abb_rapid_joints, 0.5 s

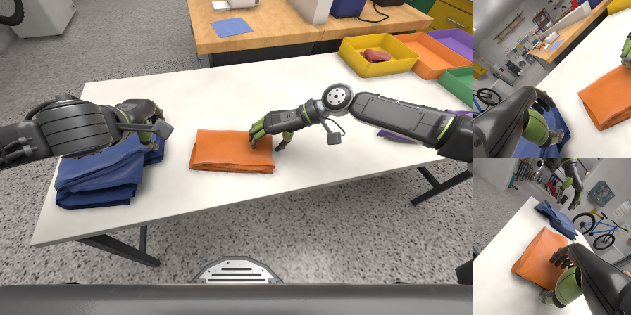R joints 76 47 -90 94 124 -46 -62, 464 -90 34, 1 25 -97, 4 97 25, 59, tips 15 10 124, 21 84 125, 4 84 125, -12 84 122, -28 87 109. L joints 71 61 -67 143 41 -89 74, 416 193 142, 20 0 -98, -98 2 -20, 46, tips 15 -17 124, 21 -77 126, 4 -77 125, -13 -78 121, -27 -79 110. Torso joints 349. Base. Head 0 55. Camera 94 0 507, 57 0 -82, 0 -100 0
T_ROB_R: MoveAbsJ [76.0,47.5,-90.2,94.2,123.8,-45.7,-61.8], vmax, fine, tool0;
T_ROB_R: g_MoveTo 58.7;
T_ROB_R: Set_thumb [14.5,10.1,124.3];
T_ROB_R: Set_index [21.2,83.9,125.3];
T_ROB_R: Set_middle [4.1,83.6,125.0];
T_ROB_R: Set_ring [-12.3,84.3,121.5];
T_ROB_R: Set_little [-27.7,86.7,109.3];
T_ROB_L: MoveAbsJ [70.7,61.2,-67.3,142.8,41.2,-89.0,74.3], vmax, fine, tool0;
T_ROB_L: g_MoveTo 45.7;
T_ROB_L: Set_thumb [14.7,-16.5,124.2];
T_ROB_L: Set_index [21.1,-77.1,125.6];
T_ROB_L: Set_middle [4.0,-77.3,125.4];
T_ROB_L: Set_ring [-12.6,-77.6,121.2];
T_ROB_L: Set_little [-27.5,-79.1,109.7];
Set_torso [349.4];
Set_base [0.0,0.0,0.0];
Set_head [-0.1,55.1];

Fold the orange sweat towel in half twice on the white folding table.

T_ROB_R: MoveAbsJ [79.4,45.3,-94.7,94.4,119.9,-45.0,-56.9], vmax, fine, tool0;
T_ROB_R: g_MoveTo 62.2;
T_ROB_R: Set_thumb [14.6,8.3,124.3];
T_ROB_R: Set_index [21.2,85.5,125.3];
T_ROB_R: Set_middle [4.1,85.7,125.0];
T_ROB_R: Set_ring [-12.3,85.5,121.5];
T_ROB_R: Set_little [-27.5,87.7,109.3];
T_ROB_L: MoveAbsJ [70.5,61.2,-67.4,142.8,41.0,-88.9,74.4], vmax, fine, tool0;
T_ROB_L: g_MoveTo 45.9;
T_ROB_L: Set_thumb [14.9,-17.0,124.3];
T_ROB_L: Set_index [21.0,-76.8,125.6];
T_ROB_L: Set_middle [4.0,-77.4,125.4];
T_ROB_L: Set_ring [-12.6,-77.8,121.2];
T_ROB_L: Set_little [-27.4,-79.3,109.7];
Set_torso [350.3];
Set_base [-0.1,-0.1,0.0];
